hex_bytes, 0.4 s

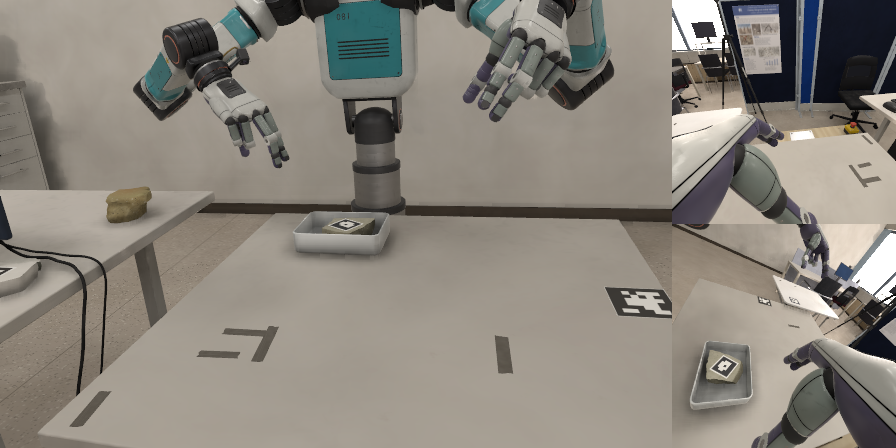R -142 191 897, 13 98 11, 65 0 -76, 93, tips 15 -10 122, 24 103 119, 6 105 123, -9 32 78, -18 33 70. L 164 89 631, -57 82 3, 5 0 100, 93, tips 15 10 122, 24 -104 119, 6 -105 123, -8 -31 78, -19 -32 71. Camera 1066, -3 34 94, 100 7 0

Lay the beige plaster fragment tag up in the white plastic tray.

done
